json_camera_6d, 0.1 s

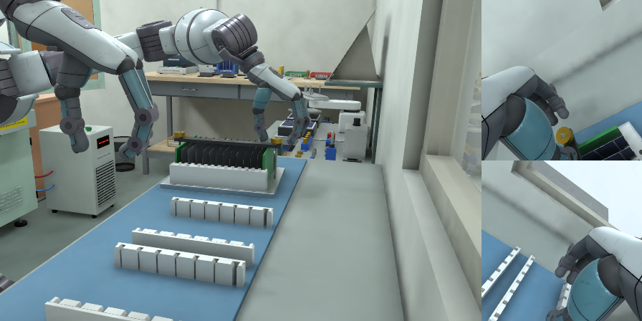R -171 -25 549, -2 96 27, 97 9 -24, 52, tips 21 22 153, 34 94 154, 9 94 154. L 89 -60 1031, -3 96 27, -98 -8 18, 45, tips 22 -25 153, 34 -90 154, 9 -90 154. Base. Camera 351, 2 -96 -27
{"right": {"position": [-0.171, -0.025, 0.549], "rotation": [0.251, -0.260, 0.933, 0.968, 0.086, -0.236], "gripper": 0.052, "thumb": [0.021, 0.022, 0.153], "index": [0.034, 0.094, 0.154], "middle": [0.009, 0.094, 0.154]}, "left": {"position": [0.089, -0.060, 1.031], "rotation": [-0.199, 0.264, -0.944, -0.980, -0.079, 0.185], "gripper": 0.045, "thumb": [0.022, -0.025, 0.153], "index": [0.034, -0.090, 0.154], "middle": [0.009, -0.090, 0.154]}, "base": [0.000, 0.000, 0.000]}

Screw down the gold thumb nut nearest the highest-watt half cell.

{"right": {"position": [-0.171, -0.025, 0.549], "rotation": [0.251, -0.259, 0.933, 0.968, 0.086, -0.236], "gripper": 0.052, "thumb": [0.021, 0.022, 0.153], "index": [0.034, 0.094, 0.154], "middle": [0.009, 0.094, 0.154]}, "left": {"position": [0.085, -0.060, 1.031], "rotation": [0.156, 0.273, -0.949, -0.987, 0.018, -0.158], "gripper": 0.039, "thumb": [0.021, -0.027, 0.153], "index": [0.034, -0.086, 0.154], "middle": [0.009, -0.086, 0.154]}, "base": [0.000, 0.000, 0.000]}
